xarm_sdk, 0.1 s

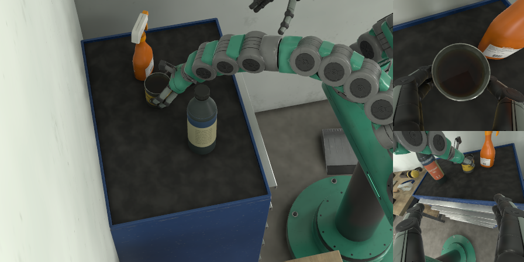R 358 -320 203, 75 31 -59, 19 -95 -26, 126, tips 0 -75 146, 12 74 147, -12 74 147. L 711 -268 48, 52 -32 -79, -52 -86 0, 72, tips 0 48 146, 12 -42 147, -12 -41 147. Camera 933 872 1669, -15 -51 -85, -96 29 -1
right.set_servo_cartesian([357.9, -319.6, 202.7, -156.0, -50.0, -7.4])
right.set_gripper_position(850)
right.move_thumb(0.0, -74.9, 145.6)
right.move_index(11.5, 73.6, 146.7)
right.move_middle(-11.5, 73.6, 146.7)
left.set_servo_cartesian([711.5, -268.1, 48.1, 180.0, -37.6, -31.2])
left.set_gripper_position(486)
left.move_thumb(0.0, 48.0, 145.9)
left.move_index(11.5, -41.7, 146.7)
left.move_middle(-11.5, -40.6, 146.6)

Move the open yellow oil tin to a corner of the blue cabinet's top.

left.set_servo_cartesian([711.5, -268.1, 62.2, 180.0, -37.8, -31.2])
left.set_gripper_position(385)
left.move_thumb(0.0, 30.4, 144.0)
left.move_index(11.5, -25.0, 144.6)
left.move_middle(-11.5, -25.9, 144.5)
